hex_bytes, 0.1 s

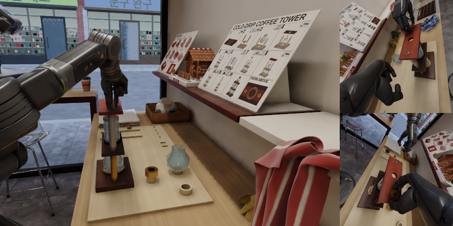R -198 189 759, 0 100 -1, -2 1 100, 35, tips 15 22 124, 24 72 126, 6 72 126, -10 40 66, -21 39 59. L -269 188 1026, 0 100 0, -81 0 58, 11, tips 17 -28 107, 17 -65 108, 7 -43 74, -10 -40 66, -22 -39 59. Base. Camera 1281, 1 27 96, 100 -2 0

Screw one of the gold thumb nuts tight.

7FA7FD7F8807807548BC580180D8008007EF8018007E4800800800800800800800800800800800800800E17800800800800800800800800800800800800800800800800800800
